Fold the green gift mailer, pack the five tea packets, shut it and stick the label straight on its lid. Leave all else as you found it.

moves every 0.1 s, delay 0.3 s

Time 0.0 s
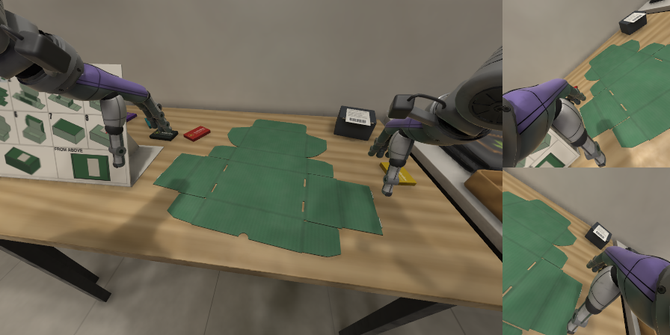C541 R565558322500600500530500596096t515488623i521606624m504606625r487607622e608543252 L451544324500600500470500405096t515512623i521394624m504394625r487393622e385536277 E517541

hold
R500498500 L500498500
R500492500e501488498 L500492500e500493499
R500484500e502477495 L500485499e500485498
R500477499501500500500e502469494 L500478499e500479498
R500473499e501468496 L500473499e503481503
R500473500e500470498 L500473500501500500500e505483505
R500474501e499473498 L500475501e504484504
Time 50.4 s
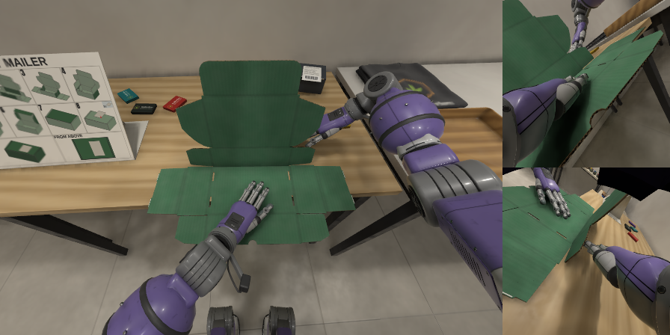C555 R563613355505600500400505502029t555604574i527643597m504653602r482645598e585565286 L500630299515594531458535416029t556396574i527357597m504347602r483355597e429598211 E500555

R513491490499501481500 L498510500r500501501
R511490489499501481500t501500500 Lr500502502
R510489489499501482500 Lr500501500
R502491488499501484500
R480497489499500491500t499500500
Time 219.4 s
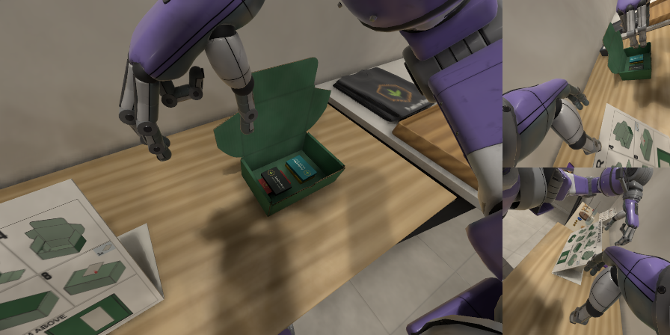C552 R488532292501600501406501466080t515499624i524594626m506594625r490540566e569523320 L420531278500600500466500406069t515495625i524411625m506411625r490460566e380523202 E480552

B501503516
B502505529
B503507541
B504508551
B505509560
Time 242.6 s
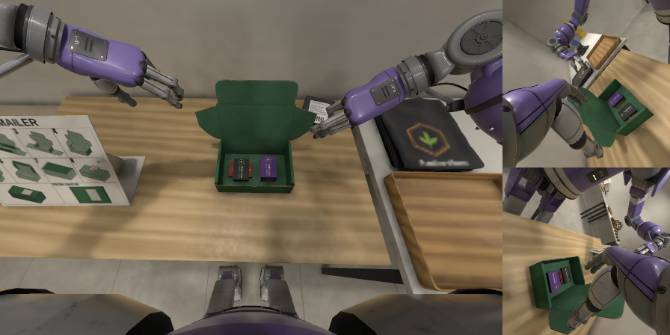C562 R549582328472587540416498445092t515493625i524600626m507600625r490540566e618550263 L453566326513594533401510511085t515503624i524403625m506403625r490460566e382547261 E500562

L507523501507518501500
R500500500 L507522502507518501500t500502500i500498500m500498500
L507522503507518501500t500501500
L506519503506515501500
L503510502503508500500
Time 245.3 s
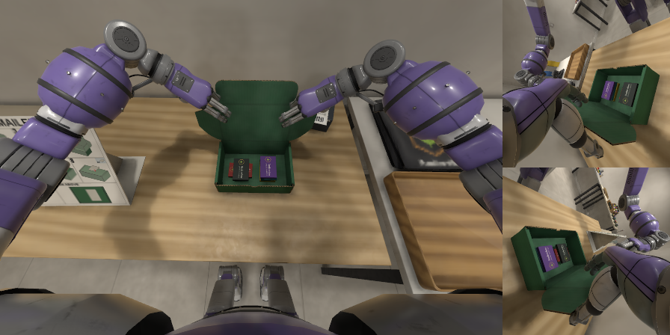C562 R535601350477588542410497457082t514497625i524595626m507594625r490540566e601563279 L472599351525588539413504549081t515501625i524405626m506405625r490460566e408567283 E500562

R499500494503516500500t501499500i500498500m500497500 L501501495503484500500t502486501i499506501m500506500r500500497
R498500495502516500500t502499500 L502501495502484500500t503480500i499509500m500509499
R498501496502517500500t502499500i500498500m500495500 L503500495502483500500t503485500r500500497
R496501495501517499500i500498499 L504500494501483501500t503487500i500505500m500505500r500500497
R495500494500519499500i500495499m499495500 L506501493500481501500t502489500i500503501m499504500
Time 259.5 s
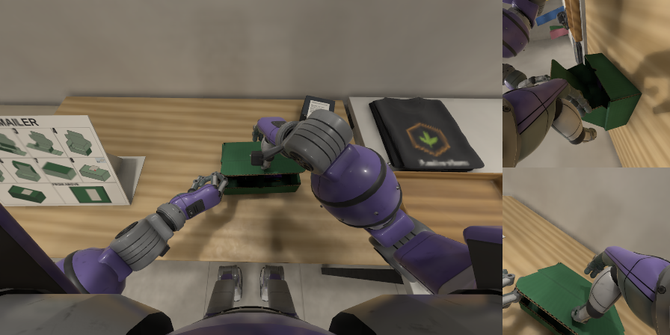C562 R507597318482598503481494598068t516505624i521588625m504588625r488589622e575594262 L469614306492547588401503489031t515476624i523430626m506430625r490459566e397574212 E500562

L494494526480499499500t500505500i500495500m500495500
Rt499501500 L495494526480499498500t500501500i500499500m500499500
L497494527480499498500t500504500i500496500m500496500
L500493528480500498500t500501500i500499500m500499500
L503493528480500497500t500504500i500496500m500496500
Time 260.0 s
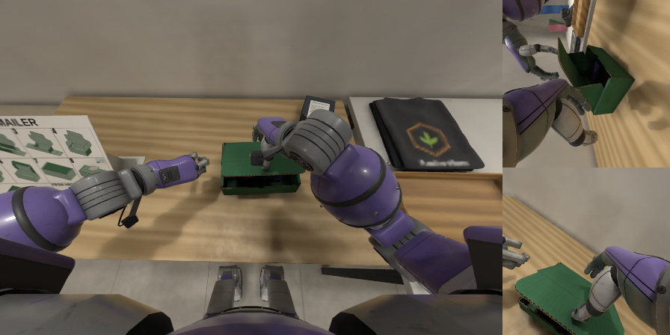C562 R507597318482598503481494598068t515505625i521588625m504588625r488589622e575594262 L457612318493572569401502487040t515481624i523426626m506426625r490459566e381556238 E500562

L506494527480500497500t500501500i500499500m500499500
Rt500500499 L512495527479500497500t500505500i500495500m500495500
L517497527480500498500t501501500i500499500m500499500
L519498526480499498500t501505500i500495500m500495500
L519498527480499498500t500502500i500499500m500499500
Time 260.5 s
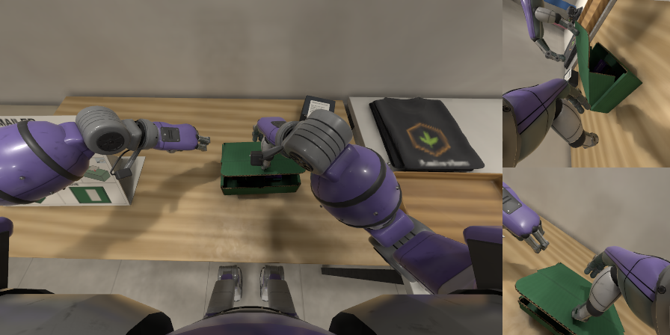C562 R507597318483598503481494598068t515505625i521588625m504588625r488589622e575594262 L457610331495591540401501486048t514485624i523421626m506421625r490459566e385556258 E500562

L519498527480499498500t500506500i500494500m500495500
L520499526481500498500t500502500i500498500m500498500
L523500523483500499500t500505500i500495500m500495500
Rt501500501 L528503521485499499500
L538507515491499499500m500497500
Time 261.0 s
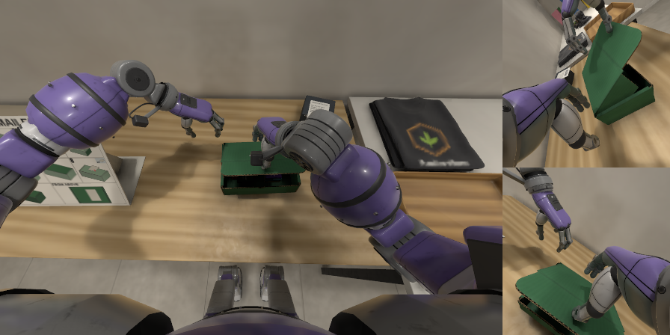C562 R507597318483598503481494598067t515506624i521588625m504588625r488589622e575594262 L467609343499600505401500485057t515489625i523417626m506417625r490459566e401562280 E500562

L548512510
L553514507500500501500
L555516505
Rt500499500 L544524499
L532534491
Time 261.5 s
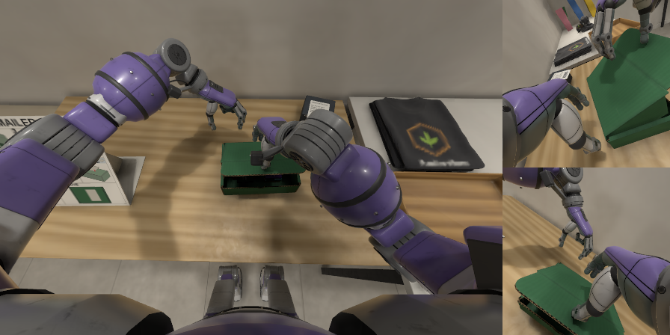C562 R507597318483598503481494598067t515506625i521588625m504588625r488589622e575594262 L487612352501598483401499485067t515494625i523412626m506412625r490459566e427564298 E500562

L516529491
L505517495
L499509499
L499508500
L499507499
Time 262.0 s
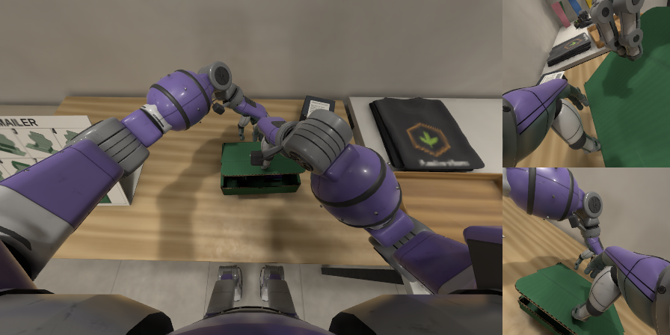C562 R507597318482598503481494598067t515506625i521588625m504588625r488589622e575594262 L504624350500598482401498485067t515494625i523412626m506412625r490459566e438569298 E500562

Rt500499499 L499506499500500500500i500500499
hold
hold
R502517490t499498500
R504535479500501500500 Lt501499500
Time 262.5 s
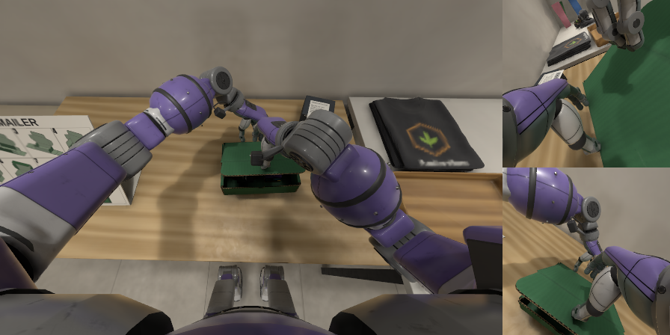C562 R507597318482598503481494598067t515506624i521588625m504588625r488589622e575594262 L504626351501599483401498485068t514495624i523412625m506412625r490459566e439569298 E500562

R504547476t499499500 Li501500501
R503548481e517500463
R502546488498500500500e512498474 Li500500501
R501538493497500500500e506498484
R500524497503500500500
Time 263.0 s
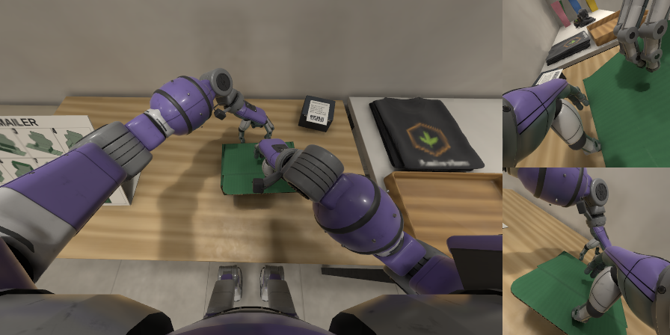C562 R508611311482598503482494598068t515505624i521588625m504588625r488589622e579595250 L504627350501599483401498485067t515495624i524412625m506412625r490459566e439570298 E500562

R500513498509500501500 Li499499500
R501506499513500502500t500500501
R501505499514500502500
R500505499515500501500 Li500499499
R500506499515500501500
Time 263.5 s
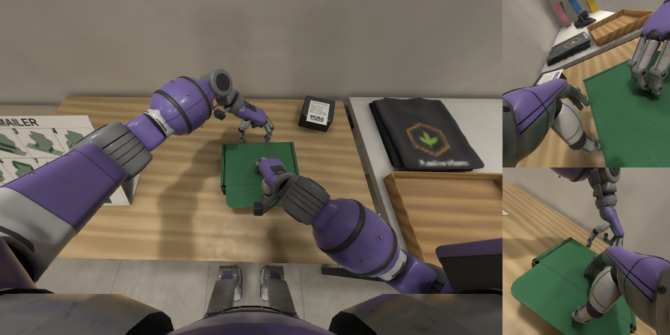C562 R508625308482598508482488598069t515504624i521588625m504588625r488589622e584595239 L504627350501599483401499485067t515494624i524412626m506412625r490459566e439570298 E500562

R500506501513500502500t500503500
R500505504512500502500t500504500
R500504506512500502500
R500502507512500501500t500506500 Li500501500
R500502506508500501500t500508501
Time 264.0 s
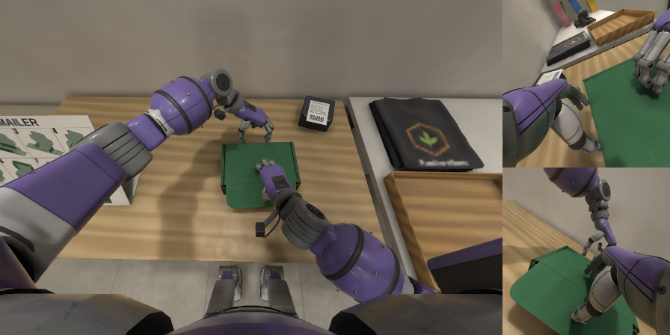C562 R508627309479592533482464591071t515502624i521588625m504588625r488589622e585593227 L504627350501599483401498485068t515495624i524411625m506412625r490459566e439570298 E500562

Rt500510501 Li500501501
Rt500511501
R500501504502500500500t500512501
Rt500512500
Rt500513500 Lt502500500i501501500
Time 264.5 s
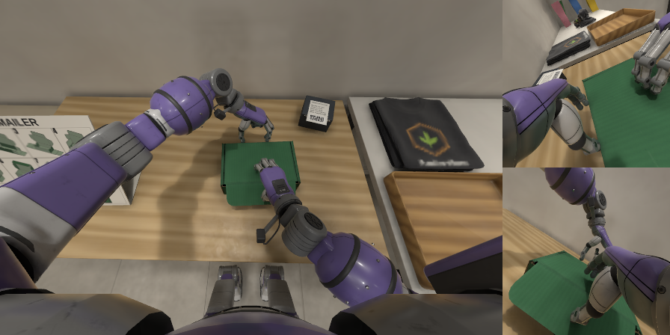C562 R508627310477588541482455587072t515501624i521588625m504588625r488589622e584593223 L504627351501599484401498485068t514495624i523412626m506412625r490459566e439570298 E500562

Rt500514500
Lt503500501
Rt500513500 Li502501500
Lt504500501
Lt504500500
R501501503506500501500 Lt502498500i501501500m500502500
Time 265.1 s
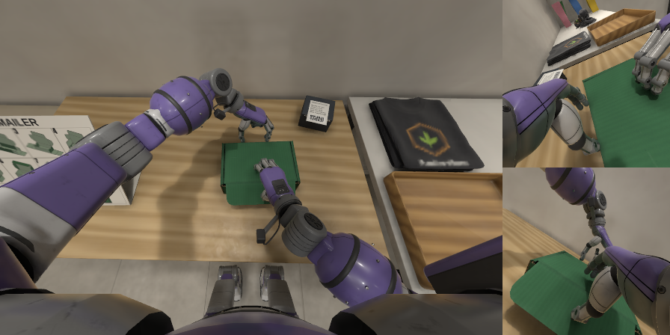C562 R508627310477588541482455587069t515504624i521588625m504588625r488589622e584593223 L504627351501599484401499485067t513495624i523412626m506412625r490459566e439570298 E500562

R501501503510500502500t499511500e496499487 Lt502492500i500504500m500505500r500500498
R501501502512499502500 Lt502485499i500508500m500507499r500500497
R501501502512499502500 L500502498t502487499i500507500m500505499
Lt502494500i501504500m500501500r500500497
R500502504504500501500 Lt501502500i501501500m500497500r500500497
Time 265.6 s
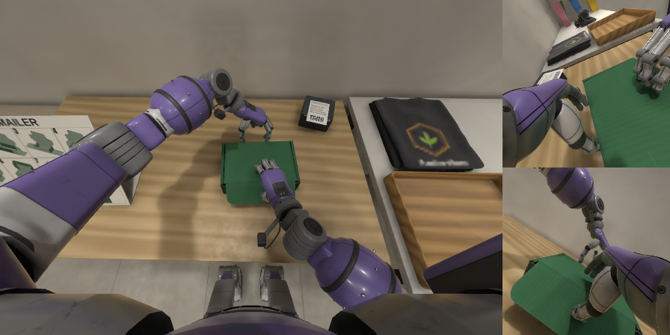C562 R508627310476585548482448583067t516506624i521588625m504588625r488589622e584593221 L504627351501599484401498485064t513493625i523412625m506415625r490459565e439570298 E500562

R500501505t498508500 Lt501505501i501500500m500496501
R500500505501501500500t499507500 Lt501506500i501499500r500499498
R500497505496502499500t499506500 Lt501507500m500498500
R500494505490502499500 Lt501507500i501498500m500498500r500500501
R501493504487502498500t499505500 Lt501506500
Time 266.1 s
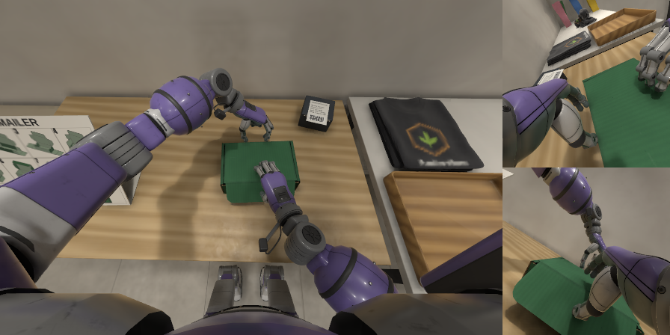C562 R508627309474580554482441579065t515508624i521588625m504588625r488589622e581593215 L504627351501599484401498485054t514484624i522415625m506415625r490459561e439570298 E500562

R501494502486502498500t499504500 Lt501505500r500501503
R500494501485502497500t499502500 Li501498500
R499493501485502497500t499499500 Lr500500502
R500491502487504499500t499496500 Lm500499500
R501488503488506500500t500494500 Lr500500501
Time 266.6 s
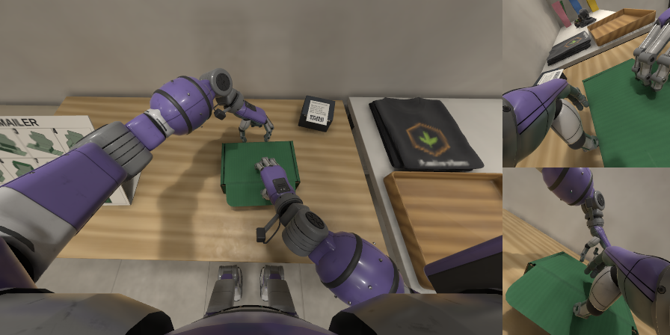C562 R508625309478590538484459590061t515512624i521588625m504588625r488589622e584593223 L504627351501599484401498485061t514490624i522415625m506413625r490459562e439570298 E500562

R502486503488507500500 Lr500500501
R502485503488507499500t501496500e486507521 Lt501503500
R503486503488507499500 Lr500500501
R503483505489507500500
R503469508493510500500
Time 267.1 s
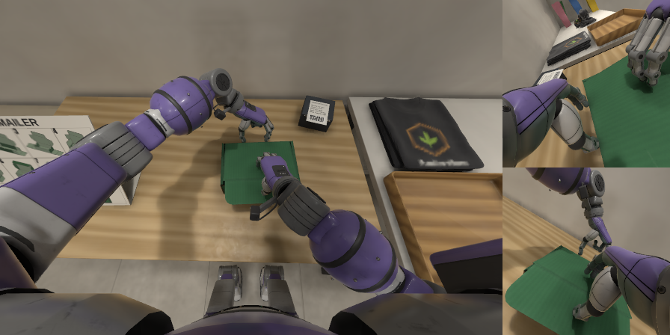C562 R509620310482597518491481598066t514507624i521588625m504588625r488589622e580596233 L504627351501599484401498485063t514491624i523414625m506412625r490459564e439570298 E500562

R503457511498512499500t500497500i500503500m500503500r500503500
R501463505505510496500t500494500i500506500m500506500r500506500
R499478497510506492500t500497500i500503500m500503500r500503500
R498487491513504489500t500493500i500506500m500506500r500506500e495501502
R498489491514504489500t500497500i500503500m500503500r500503500e496501500
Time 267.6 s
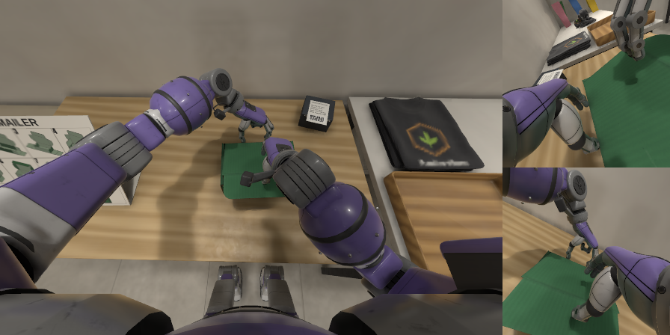C562 R511604313486598511509490599072t515503625i521591626m504591626r488591622e567600246 L504627350501599483401499485064t514492624i523414625m506412625r490459565e439570297 E500562

R498490491513504489500t500492500i500508500m500508500r500508500e492503492
R497491492512503490500t500490499i500508500m500511500r500508500e488504485
R498494494508502494500r500507500e491503488
Ri500505499r500506500e497502494
hold
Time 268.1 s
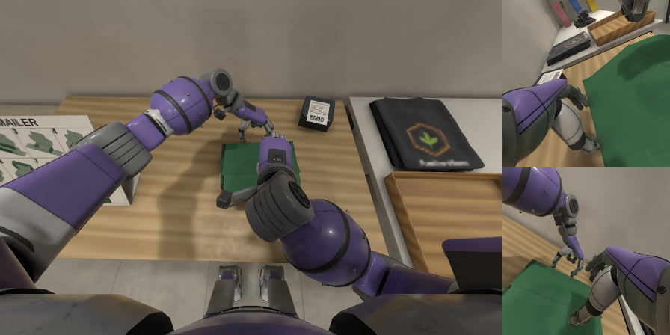C562 R510597309505594534512466593093t515493624i521601626m504600626r488601622e563601243 L504627350501599483401499485064t514493624i523414625m506412625r490459565e439570298 E500562

hold
hold
hold
hold
hold
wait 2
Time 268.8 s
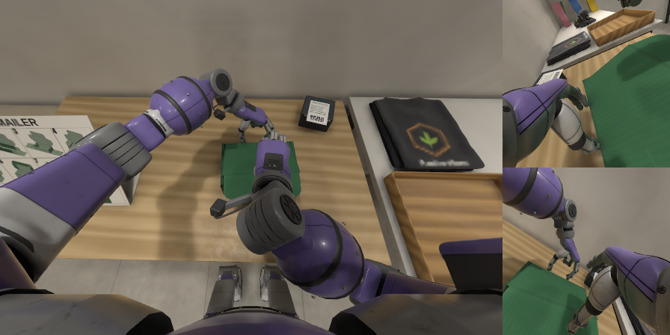C562 R510597309507593536512463592096t515489623i521606624m504606626r488607622e562601242 L504627350501599483401499485064t514493624i523414625m506412625r490459565e439570298 E500562

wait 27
Re505498509
Re512495523
Re516491533
Re516489535
Re515487536
R500502497501500499500e512488529
R499508486506500498500e511494508
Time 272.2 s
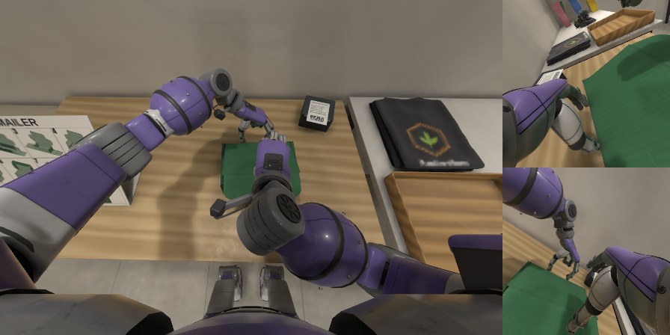C562 R510597309507593537512463592096t515488623i521606624m504606626r488607622e568598253 L504627350501599483401499485065t514493624i523414625m506412625r490459565e439570297 E500562

R499515476510500498500e512500488
R498522477509496499500
R498527487506493499500e521498478
R497528501502490499500e520497477
R497526510500490500500e518495486
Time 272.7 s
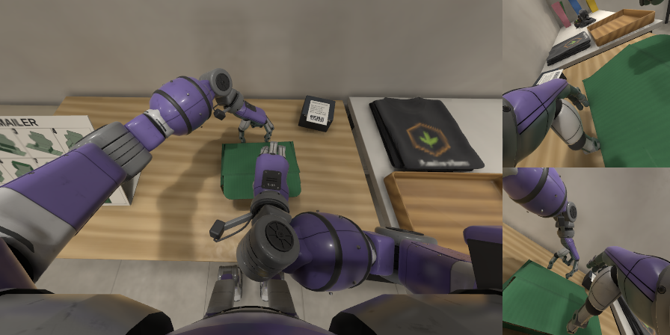C562 R510601302509589546511454588096t515488623i521606624m504606626r488607622e573596258 L504627350501599483401499485065t514493624i523414625m506412625r490459565e439570298 E500562

R497518514500493501500
R498511514500495501500
R499507514500497500500
R499506514500497500500
R499505514
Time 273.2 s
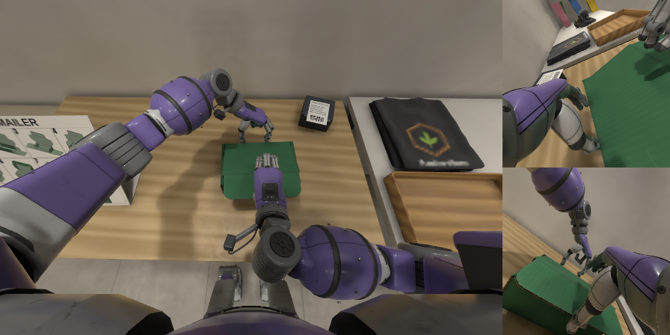C562 R508613305503587550498450587096t515488623i521606624m504606626r488607622e582594250 L504627350501599483401499485065t514493624i523414625m506412625r490459565e439570298 E500562

R499505515500498500500
R499506515500498500500t501505502
R499504515501498500500
R499503515t501505502
R499501515t501505502
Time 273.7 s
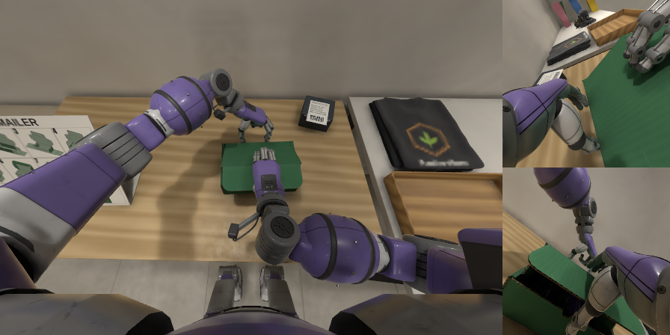C562 R507616311501587549494451587096t515485622i521606624m504606626r488607622e583592254 L504627350501599484401499485065t514493624i523414625m506412625r490459565e439570298 E500562

R500501515500500500500e499497511
R500500516t501505501
R500500516
R500501515t500506502i500498501
R500502510t500508503
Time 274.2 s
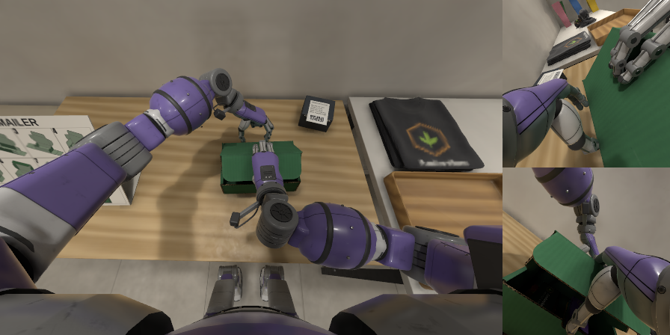C562 R507617318500587550492450586096t515486622i521607624m504606626r488607622e584591258 L504627351501599484401499485064t512493624i522413625m506412625r490459565e439570298 E500562

Rt500509503i500494502
Rt500509503i500493503
Ri500494502
R501502503
hold
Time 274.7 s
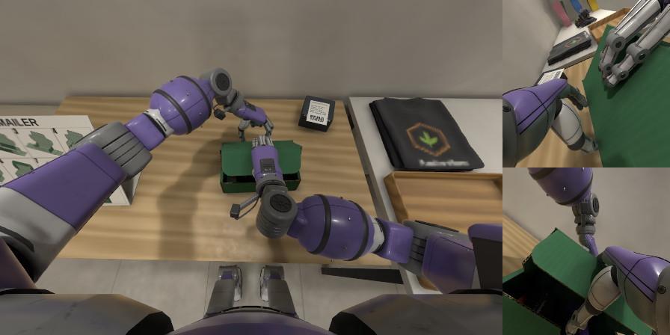C562 R507616322499586551492450586096t516488623i521606624m504606626r488607622e583591260 L504627351501599484401499484064t512492624i521413625m506412625r490459565e439570298 E500562

Rt500509503
hold
R501502501t499509503i500496502
R501502497
R501502492t499509503i500494502
R501502490
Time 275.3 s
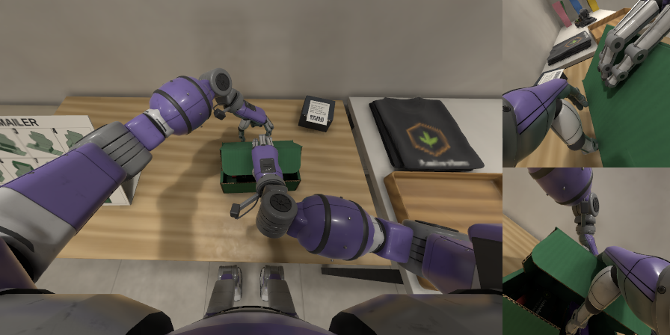C562 R507616322499586551492450586096t516487623i521607624m504606626r488607622e583591260 L504627351501599484401499484064t512492624i521413625m506412625r490459565e439570298 E500562

R501500489t500510503
R501499487
R501499486
R501500487t500506502i500499500e502500496
R501499486499501500500
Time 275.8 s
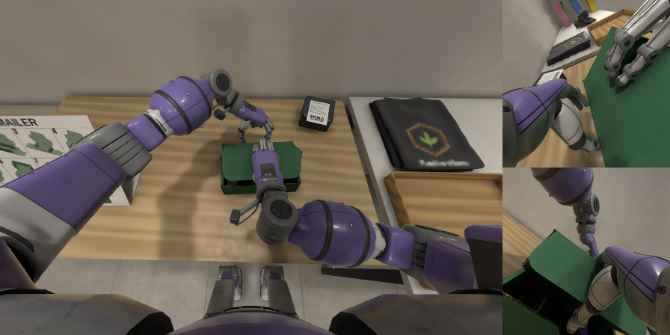C562 R507617317500587550493450587096t515490624i521603625m504606626r488607622e584591256 L504627350501599483401499485065t514493624i523413625m506412625r490459565e439570297 E500562

R502495484498503500500t499503501i500500499
R502492482496504500500t499502501
R501494488t499500500i500503499
Rt500495499i500505499
Rt500494498i500505498
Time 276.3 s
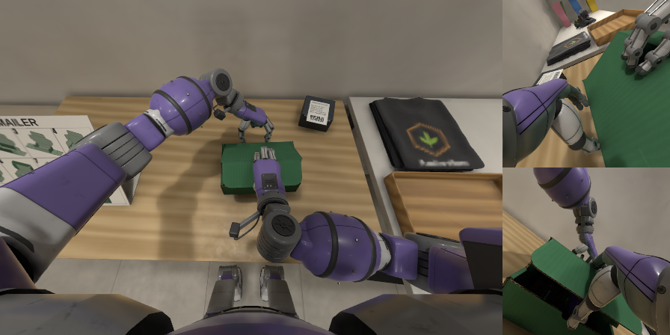C562 R508615310501587549494451587095t515494625i521601626m504606626r488607622e584592254 L504627350501599483401499485065t514493624i523413625m506412625r490459565e439570297 E500562

hold
R500497500500501500500
R499485497500503500500
R497473495500505500500e485506504
R495467496500505500500e478508503
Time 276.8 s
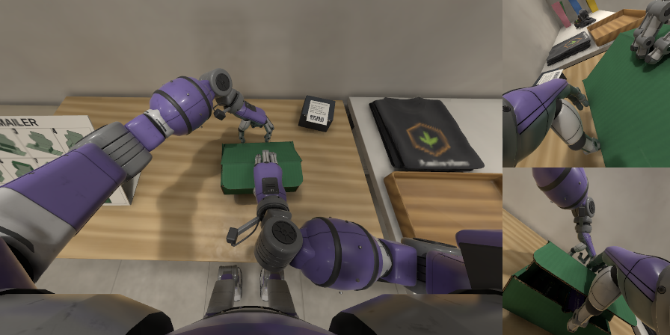C562 R508614307502589546496454589096t515489623i521605624m504606626r488607622e583593252 L504627350501599483401499485065t514493624i523413625m506412625r490459565e439570297 E500562

R494467500t500508502i500491502m500497500r500497500e473511496
R493470507499500499500t500510502i500490502m500491500r500491500e471512492
R493476512498499499500i500491501m500489500r500489500e475508500
R496486510t500505500i500495500m500490500r500490500e486503504
Rt500503500i500496500m500496500r500496500
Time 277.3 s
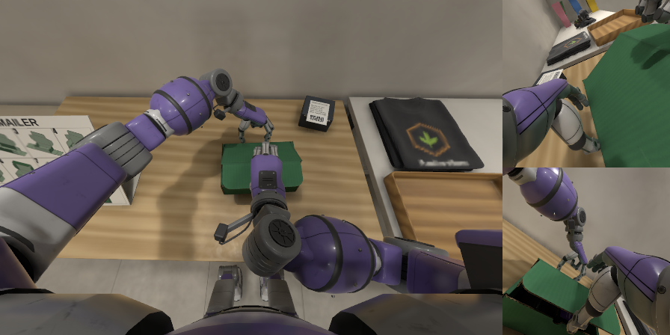C562 R506600306505589546501454589096t515491624i521601625m504605626r488605622e571598251 L504627350501599483401499485066t514494624i523413625m506412625r490459565e439570298 E500562

Rt500503500m500497500r500497500
Ri500497500
R500503501t500501500i500499500
R500513503t500505500i500497500m500499499
R500523505500501500500t501513501i500493501m500496500
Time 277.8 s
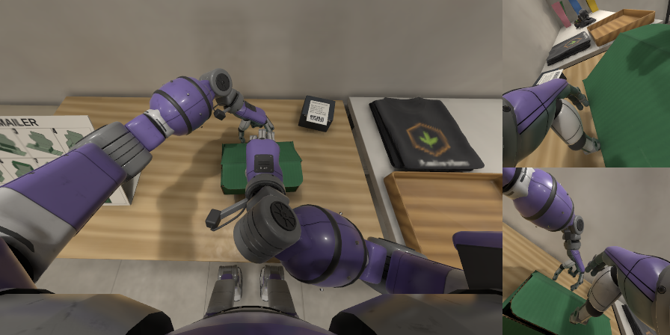C562 R505595309505589544500455590079t515500625i521593626m504594626r488594622e568599252 L504627350501599483401499485066t514494624i523413625m506412625r490459565e439570298 E500562

R500522505t500501500i500499500m500499500
R499517502t500496499i500503499m500501500
R499516498501499500500i500505499
R499519494502498500500t500495499e512498494
R499522495504497499500t500497500
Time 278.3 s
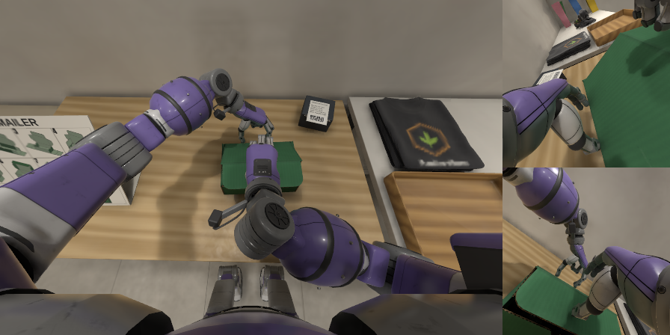C562 R505602311505589545501455589065t515509625i521587626m504590625r488593622e570598250 L504627350501599483401499485066t514494624i523413625m506412625r490459565e439570298 E500562

R499523497505497499500
R499518501505497500500t500498500
R499512504505497500500
R499505508506498500500t501501500
R499499509506498500500
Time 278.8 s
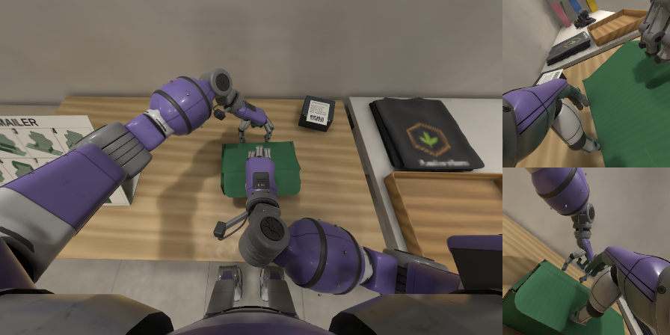C562 R504613309504587550497450587077t515500624i521592625m504592625r488593622e576597246 L504627350501599483401499485066t514494624i523413625m506412625r490459565e439570298 E500562

R499497510507497500500t501503500
R499497510507497500500t501504500
R500497511507497500500t501506501
R500497512506498500500
R500497512506498500500t500506501
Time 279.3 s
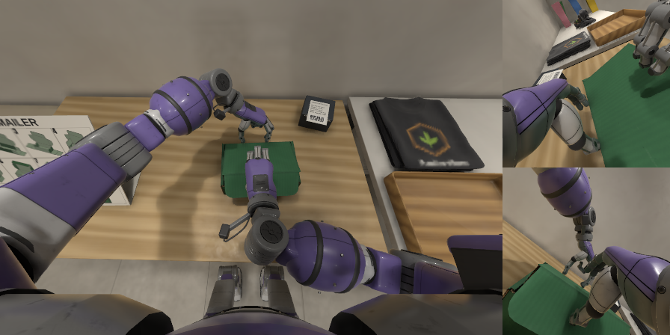C562 R503613313502582558494442582080t515497624i521592625m504592625r488593622e578596247 L504627350501599483401499485066t514494624i523413625m506412625r490459565e439570298 E500562

R500497510505498500500t499509501
R500499507t499511501
Rt499512501
R501501504502500500500t499513501
Rt499513501
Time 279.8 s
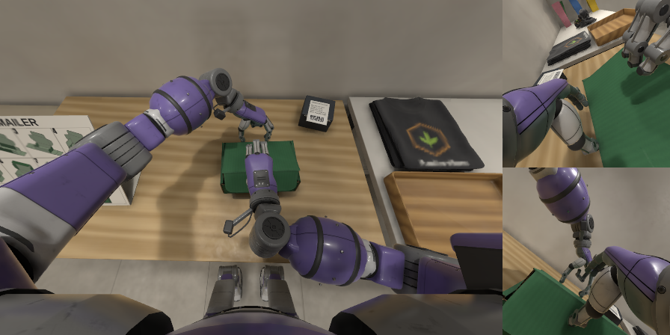C562 R503611318499576565490435575082t516495624i521592625m504592625r488593622e580595250 L504627351501599484401499485066t512493624i522412625m506412625r490459565e439570298 E500562

Rt499513501
Rt499513501
Rt499514501
hold
Rt498513501
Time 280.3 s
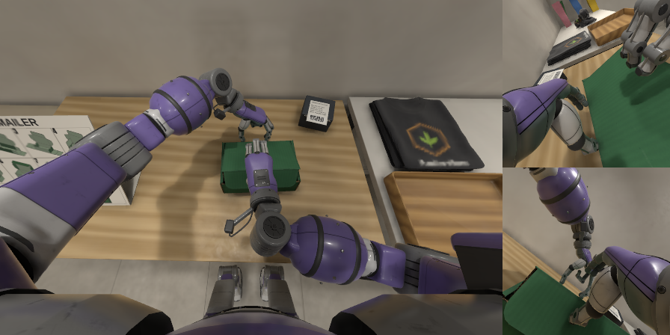C562 R503612318499576566490435575079t516498624i521592625m504592625r488593622e580595250 L504627351501599484401498485066t512493624i522412625m506412625r490459565e439570298 E500562

Rt498513501
R501497504
R501493505e500498507
R501491507
R501490509
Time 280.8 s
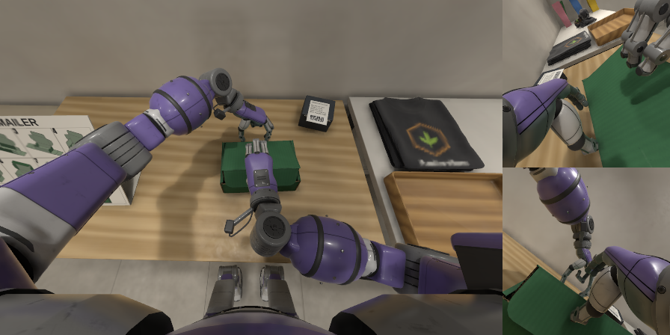C562 R503611318499576566490435575075t515502624i521592625m504592625r488593622e580595250 L504627351501599484401499485065t512493624i521412625m506412625r490459565e439570298 E500562

R501491509t499509500
R501494509t499508500
R501497509t499506500
R501498510
R501500509t499504500
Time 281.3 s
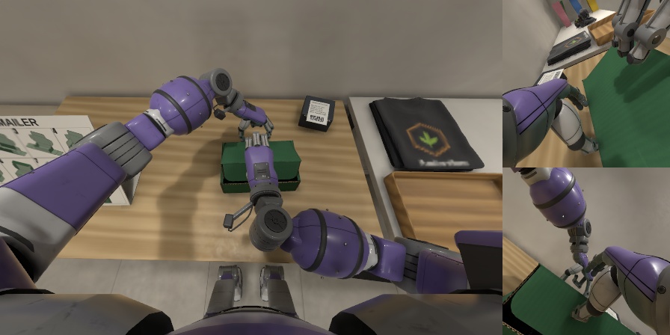C562 R503607320499575566490435575071t515506625i521592625m504592625r488593622e580594253 L504627351501599484401498485065t512493624i522412625m506412625r490459565e439570298 E500562

R501502508t499503501
R501503506
R501502505t499503501
hold
Rt499505500
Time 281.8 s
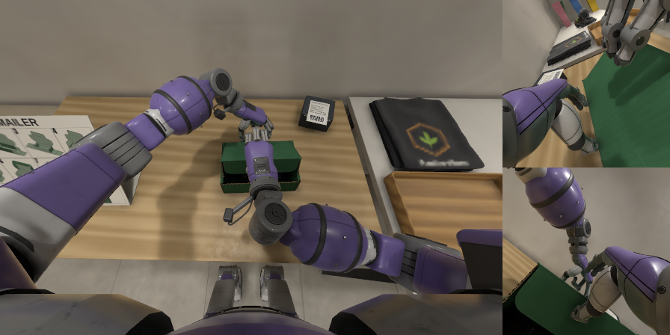C562 R502606323499575566490434575074t515503625i521592625m504592625r488593622e579594254 L504627351501599484401498485065t512493624i522412625m506412625r490459565e439570298 E500562

hold
Rt500505500
hold
R501504501499500499500
R501509499496501499500
R501513499493501500500
R501515499491501500500
R501516500489500500500t500504501
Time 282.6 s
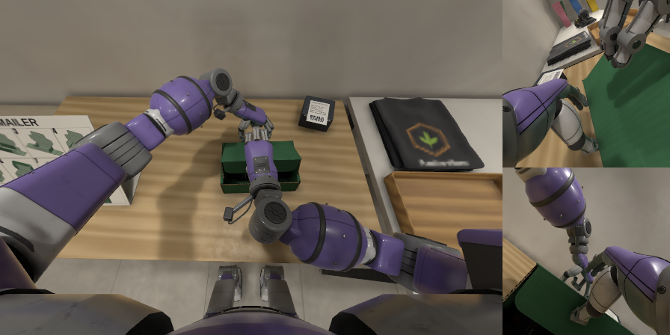C562 R502607323499576564489436576076t515501624i521592625m504592625r488593622e579594254 L504627351501599484401498485066t512493624i522412625m506412625r490459565e439570298 E500562

R500516500487500500500
R500517501485501500500e497499508
R500517502484501500500t500502500
R500517503484500500500t501501500
R500516502484500500500
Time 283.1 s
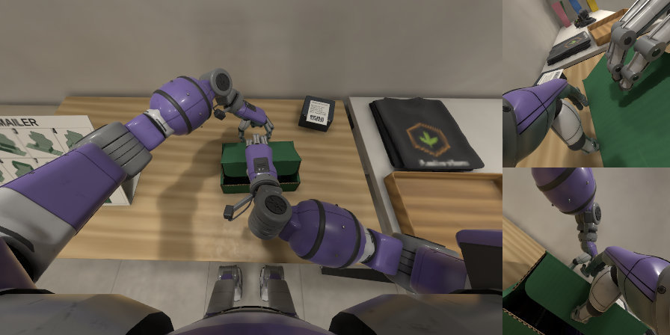C562 R503614321500586551490450586074t514503625i521592625m504592625r488593622e578595254 L504627350501599484401498485066t513493624i522413625m506412625r490459565e439570298 E500562

R500511501489500500500t501501500
R500506500495500500500t500502500
Rt500502500
Ri500498501m500499501
hold
